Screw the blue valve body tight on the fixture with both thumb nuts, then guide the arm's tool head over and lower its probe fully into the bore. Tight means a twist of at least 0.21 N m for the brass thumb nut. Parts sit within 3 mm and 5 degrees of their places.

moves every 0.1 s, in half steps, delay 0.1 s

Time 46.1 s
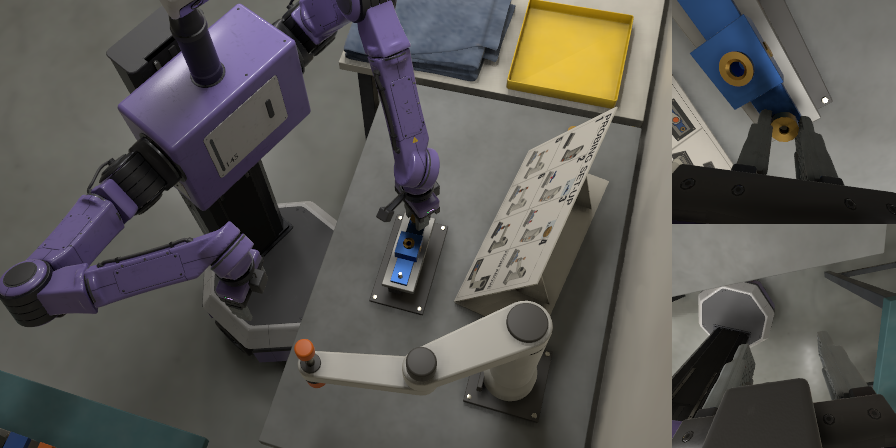C563 R432836380497600497474497404068e350783366 L512864436501600503458498591027e493749489

L499500502499652502500
L499500502499652502500
L497500503499652502500e570540546
L499500504500652500500
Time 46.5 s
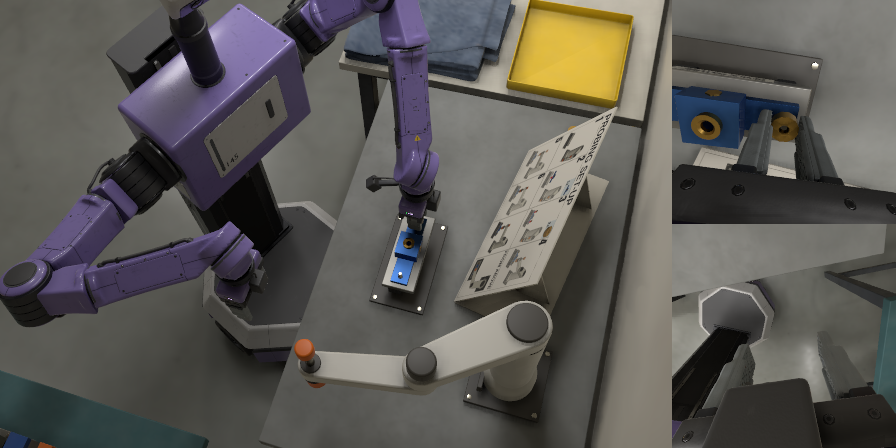C563 R432836380497600497474497404068e350783366 L513864436504600501554498584027e507754498

L499500504500652500500e564552545
L499500504500652500500
L499500504500654500500
L501500504502654501500e549556532
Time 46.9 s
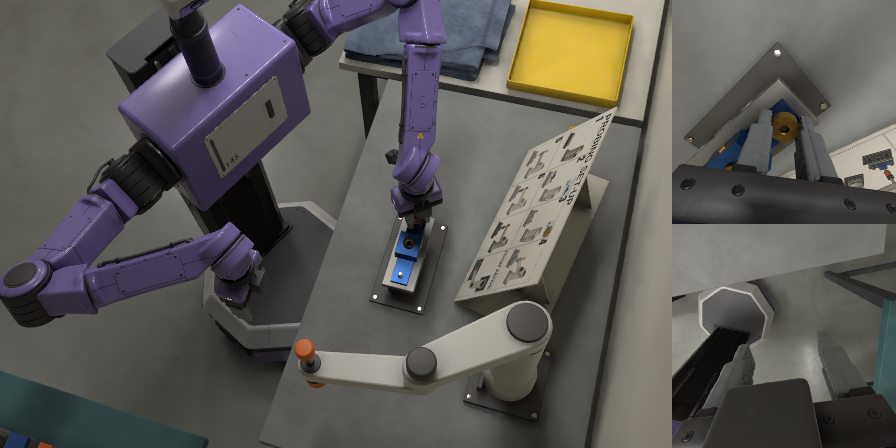C563 R432836379497600497474497404068e350783366 L513865435503600497599497512027e517763504

L501500504502652501500
L501500504502652501500e542558528
L501500504500652500500
L501500502500654500500
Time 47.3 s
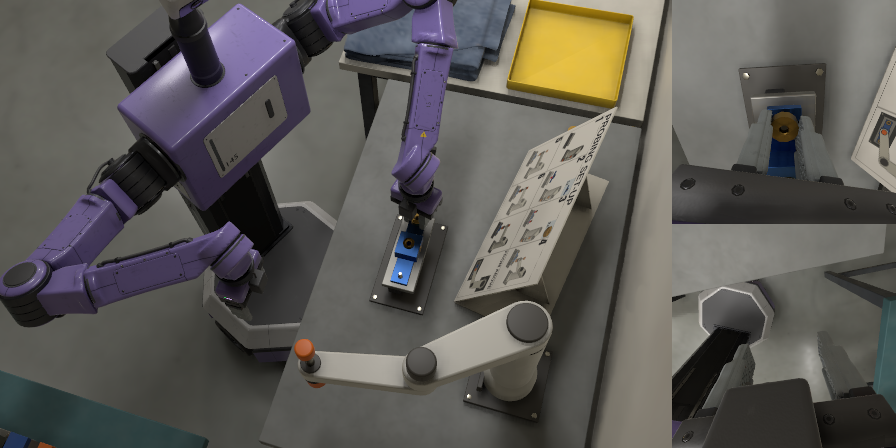C563 R432836379497600497474497404068e350783366 L513865435500600496579498438027e522770508

L501500502500652500500e526552520
L501500502500652500500
L501500502500652500500
L503500503500654500500e519546515
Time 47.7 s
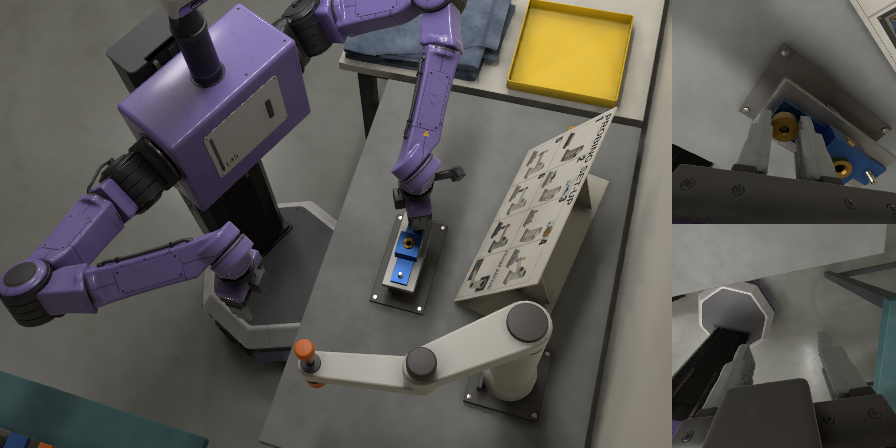C563 R432836380497600497474497404068e350783366 L513865434497600498491497400027e528780512

L503502503500654500500
L501502502500652500500e515546512
L501502502500652500500
L501502502500652500500
